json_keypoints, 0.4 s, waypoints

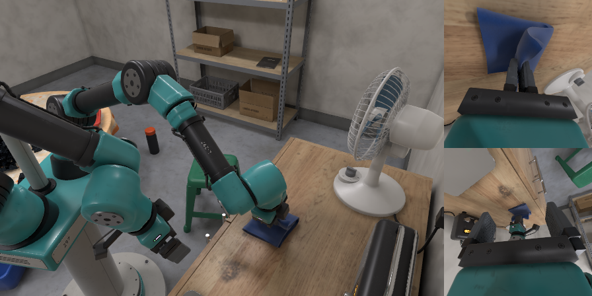R 533 -245 998, 27 30 -91, -73 68 0, 94. L 752 -58 878, 14 29 -95, 41 85 32, 7. Camera 737 -603 1525, -17 78 -60, 98 18 -4
{"right": {"points": [500.7, -281.0, 1108.1, 575.1, -284.0, 998.1, 491.7, -206.3, 998.7]}, "left": {"points": [734.9, -92.3, 991.4, 757.7, -46.5, 882.1, 746.5, -69.7, 873.4]}}

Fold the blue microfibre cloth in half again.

{"left": {"points": [726.8, -110.4, 968.7, 752.3, -56.2, 862.9, 736.5, -89.3, 849.3]}}
